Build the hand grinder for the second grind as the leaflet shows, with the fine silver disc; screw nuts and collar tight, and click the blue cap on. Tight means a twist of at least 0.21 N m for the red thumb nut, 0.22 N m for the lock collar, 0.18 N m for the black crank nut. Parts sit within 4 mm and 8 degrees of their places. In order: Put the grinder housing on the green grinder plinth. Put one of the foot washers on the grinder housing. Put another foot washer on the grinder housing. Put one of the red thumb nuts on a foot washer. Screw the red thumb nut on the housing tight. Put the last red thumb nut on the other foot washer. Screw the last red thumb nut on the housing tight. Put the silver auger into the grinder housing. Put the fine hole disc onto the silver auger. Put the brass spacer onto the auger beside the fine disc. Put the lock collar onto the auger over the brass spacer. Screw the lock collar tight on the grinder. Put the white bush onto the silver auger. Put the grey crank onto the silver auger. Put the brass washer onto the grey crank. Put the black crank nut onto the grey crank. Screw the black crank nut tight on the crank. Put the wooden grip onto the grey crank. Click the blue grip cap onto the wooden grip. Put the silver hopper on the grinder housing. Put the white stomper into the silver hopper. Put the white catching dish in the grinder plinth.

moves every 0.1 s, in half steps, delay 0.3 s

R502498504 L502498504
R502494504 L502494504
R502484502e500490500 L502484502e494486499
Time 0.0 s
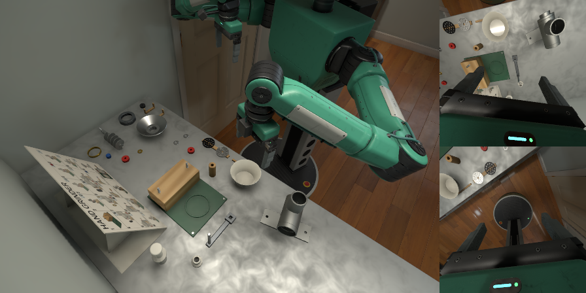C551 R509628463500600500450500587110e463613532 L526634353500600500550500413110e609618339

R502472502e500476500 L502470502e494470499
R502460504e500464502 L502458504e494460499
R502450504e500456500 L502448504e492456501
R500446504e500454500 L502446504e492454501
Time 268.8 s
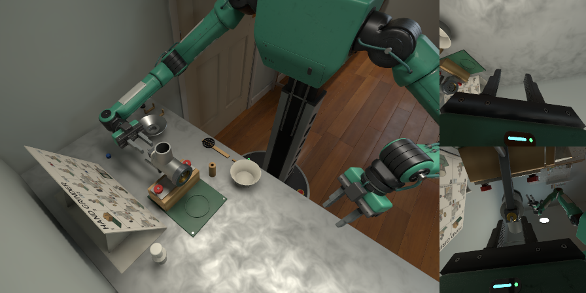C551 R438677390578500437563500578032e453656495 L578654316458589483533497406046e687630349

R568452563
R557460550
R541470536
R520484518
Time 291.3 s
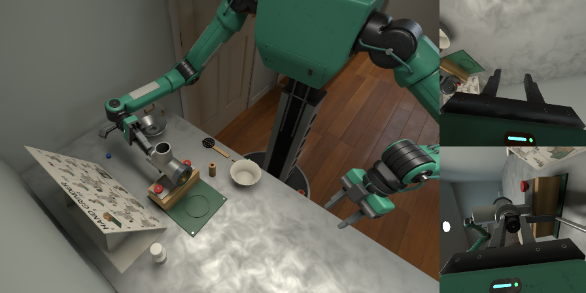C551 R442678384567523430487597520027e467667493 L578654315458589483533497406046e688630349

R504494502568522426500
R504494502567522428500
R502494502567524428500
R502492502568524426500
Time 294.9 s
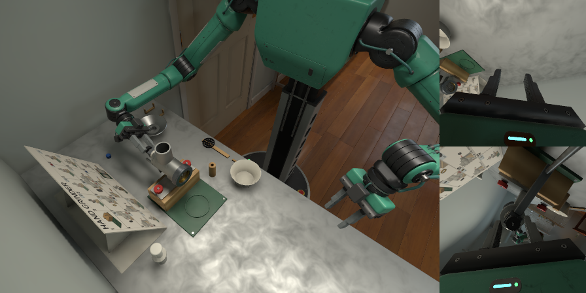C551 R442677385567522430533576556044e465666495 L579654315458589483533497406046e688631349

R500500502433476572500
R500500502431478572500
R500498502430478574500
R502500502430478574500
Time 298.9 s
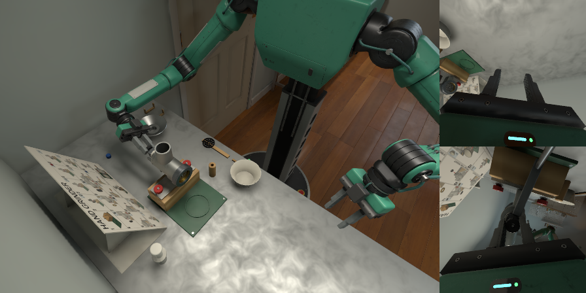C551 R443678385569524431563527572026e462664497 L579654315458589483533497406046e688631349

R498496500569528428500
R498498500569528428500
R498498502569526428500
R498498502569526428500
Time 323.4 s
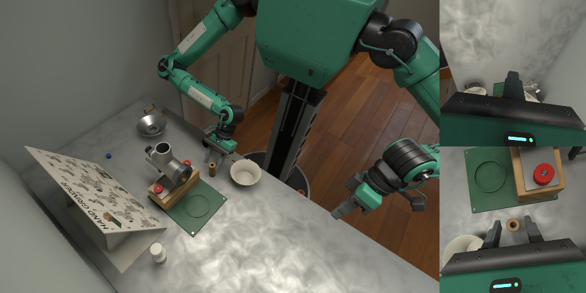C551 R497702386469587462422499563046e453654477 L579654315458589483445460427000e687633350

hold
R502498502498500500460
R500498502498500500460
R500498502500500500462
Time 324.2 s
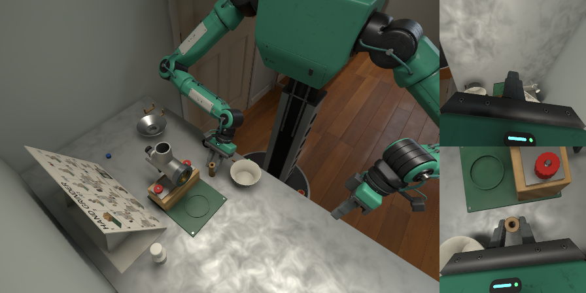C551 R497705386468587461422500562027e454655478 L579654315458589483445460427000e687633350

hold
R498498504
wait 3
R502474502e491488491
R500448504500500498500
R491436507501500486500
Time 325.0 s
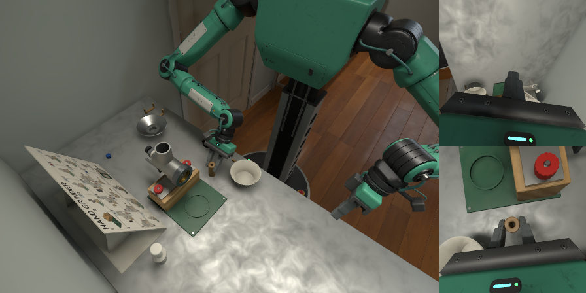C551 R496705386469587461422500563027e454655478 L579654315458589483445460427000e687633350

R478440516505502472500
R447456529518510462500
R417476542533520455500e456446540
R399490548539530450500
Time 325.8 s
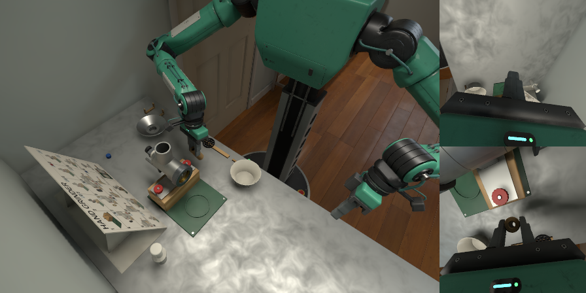C551 R474690396507599489441513580027e441640491 L579654315458589483445460427000e687633350

R396512540514556439500
R400514534508558440500
R405516529502560442500
R411518523498562443500
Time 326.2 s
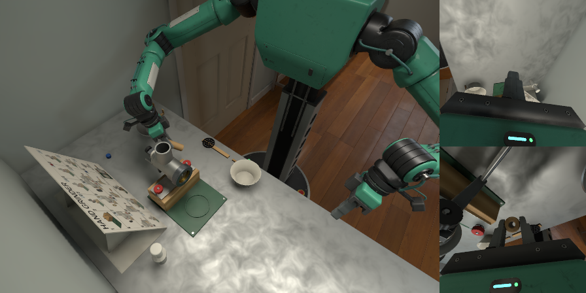C551 R451692405548588494483516597027e440637500 L579654316458589483445460427000e688633350

R414522518495562447500
R412532515496556459500
R410544513501550470500
R427552505506540480500
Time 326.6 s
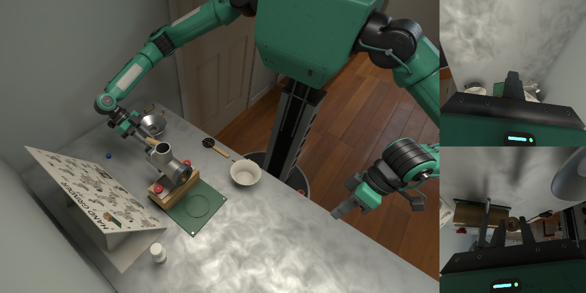C551 R431696410572561466534513593027e443641504 L579654316458589483445460427000e688633350

R454548496509526489500
R489530487507512495500
R514512481504504498500
R517502488
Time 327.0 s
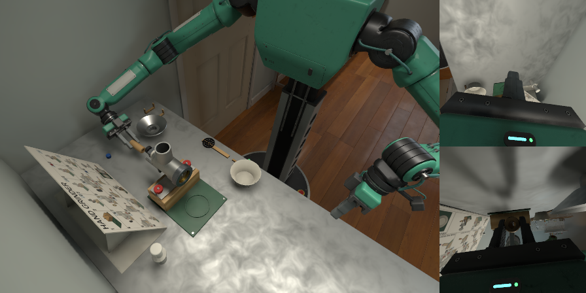C551 R414706411568550446561502579027e445645496 L579654316458589483445460427000e687633350

hold
hold
hold
hold
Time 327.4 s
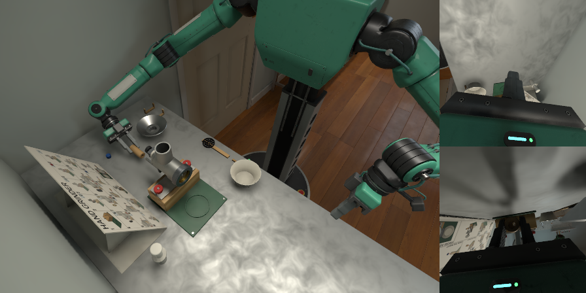C551 R416708409567550446563500578027e446646495 L579654316458589483445460427000e688633350

hold
R504496500
hold
hold
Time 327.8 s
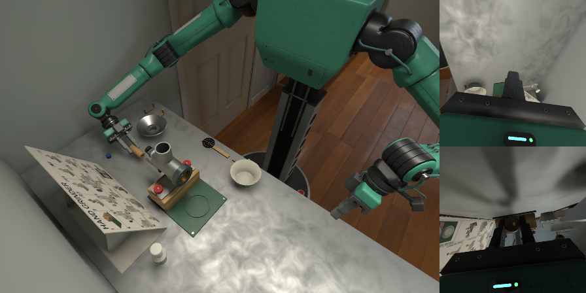C551 R416708408567550446563500578027e446646495 L579654316458589483445460427000e687633350

hold
R511496493e498496496
R519494486e498498498
R522492484
R521496486
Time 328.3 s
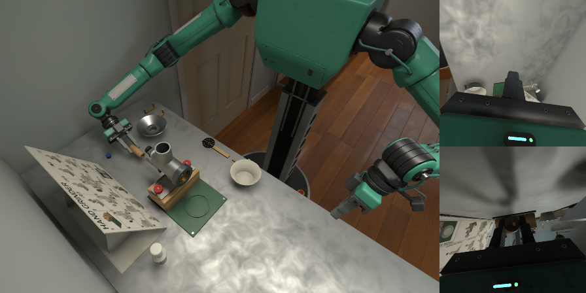C551 R417708408567550446563500578027e446646495 L579654316458589483445460427000e687633350

R521498486
R519500488
R513498491498500498500
hold
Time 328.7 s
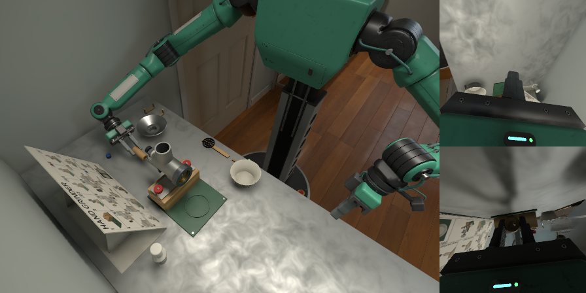C551 R421707404567550446563500578027e446647496 L579654316458589483445460427000e688633350

hold
hold
hold
hold
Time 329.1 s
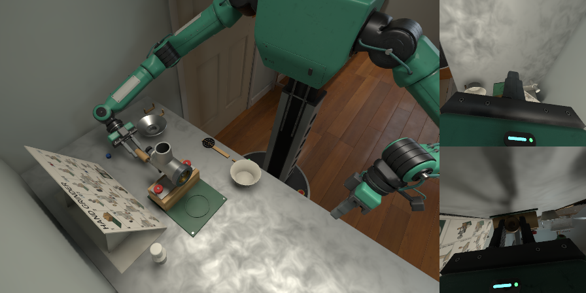C551 R423707403568550446563500578027e447647496 L579654316458589483445460427000e687633350

hold
R500496504
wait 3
R515496491
R528496481
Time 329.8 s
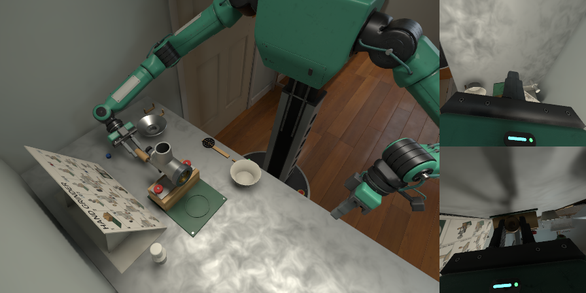C551 R423707403568550446563500578027e446647496 L579654316458589483445460427000e688633350

R535496475
R535496475
R537496473
R537496475
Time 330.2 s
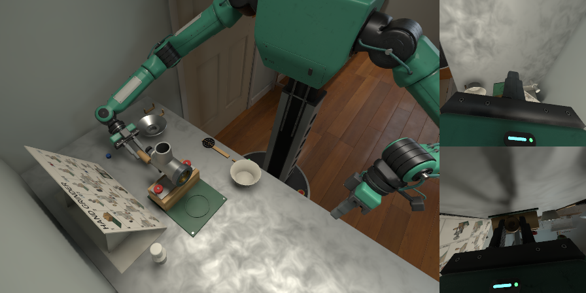C551 R426707400567550446563500578027e447648497 L579654316458589483445460427000e688633350

R532494479
R526494482
R517494490
hold
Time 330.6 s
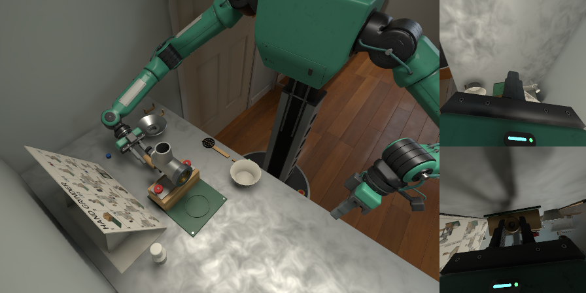C551 R434707394567550446563500578027e449650497 L579654316458589483445460427000e688633350

hold
hold
R502496500498500500515
R502496500498500500513
hold
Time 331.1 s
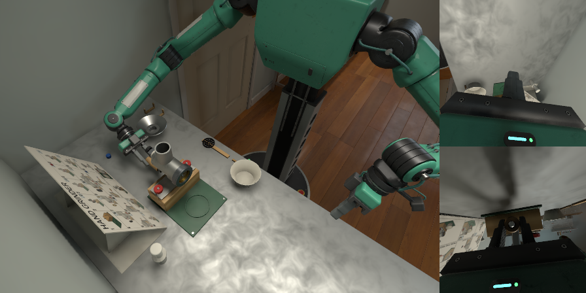C551 R436707393567550446563500578027e449651496 L579654316458589483445460427000e688633350

hold
hold
hold
hold
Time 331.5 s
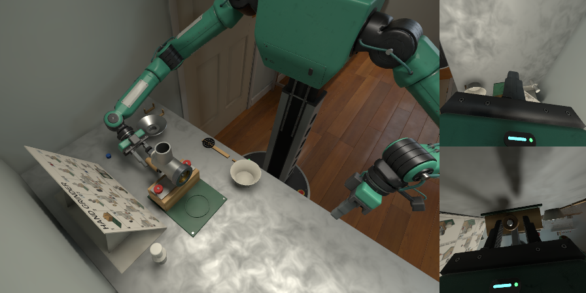C551 R436707393567550446563500578040e449651496 L579654316458589483445460427000e688633350

R485488515
R465476529502498502500e481476508
R454468536512494519500
R452464534525488537500
R447462529536484548500
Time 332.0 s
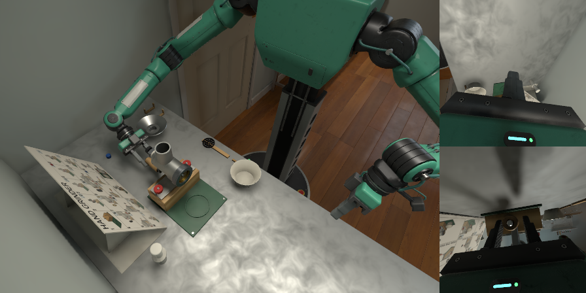C551 R434705394567550446563500578040e448649497 L579654315458589483445460427000e687633350

R437462524543484552500
R426464519547490557500
R418468518548496559503
R412478517549504557500
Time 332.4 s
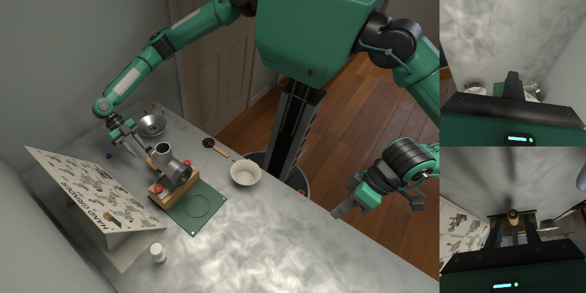C551 R423698401554576464555500584040e439635498 L579654316458589483445460427000e688633350

R412490515547512557495
R414504516547518557500
R422516516547522557500
R434530514545528555500e509498412
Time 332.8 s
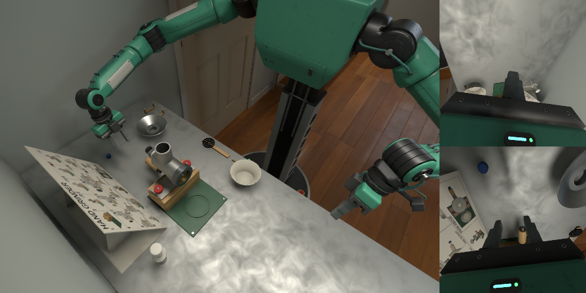C551 R404693404516599497556494583042e434626489 L579654316458589483445460427000e687633350

R448538513539532550500
R469538509525526537500
R489536505512518523500
R499522506
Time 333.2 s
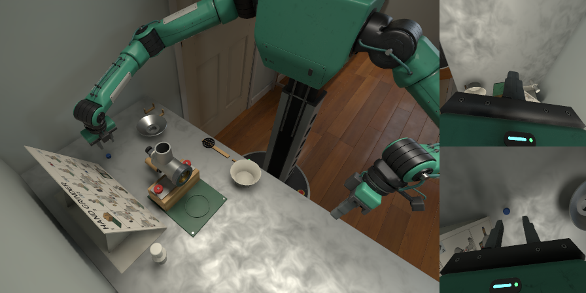C551 R388698407479593530573494568038e435625473 L579654316458589483445460427000e688633350

R502508504
hold
hold
R502500500500502500500
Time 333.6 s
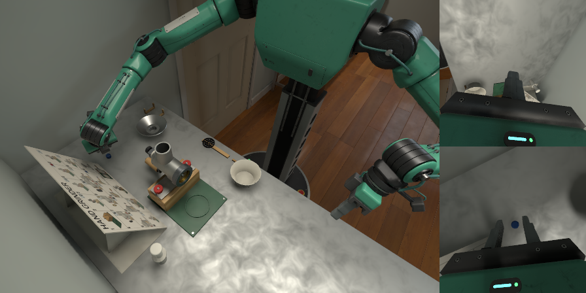C551 R385703408470586540580500559038e438628468 L579654315458589483445460427000e688633350

hold
R502508502
R504524502
R504536500
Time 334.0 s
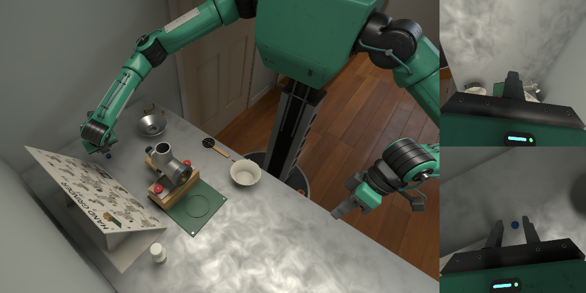C551 R385704408470587541581500559038e438628467 L579654315458589483445460427000e688633350

R502540500
R502536500
R502530500
R502520502
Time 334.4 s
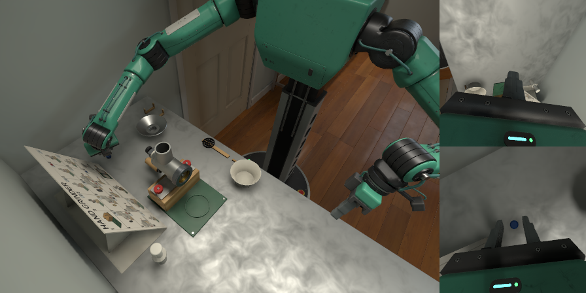C551 R385710408471587541581500559038e440631464 L579654316458589483445460427000e688633350

R502510502
hold
hold
R502498504500500500462
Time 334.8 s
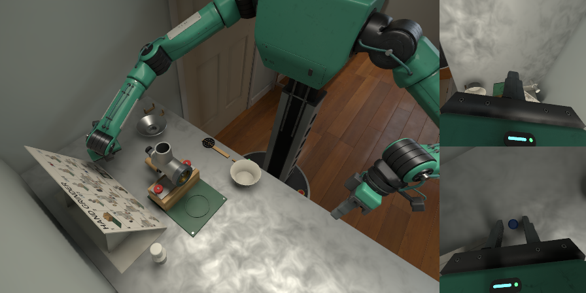C551 R385716407471587541581500559038e442633462 L579654315458589483445460427000e688633350

hold
hold
hold
hold
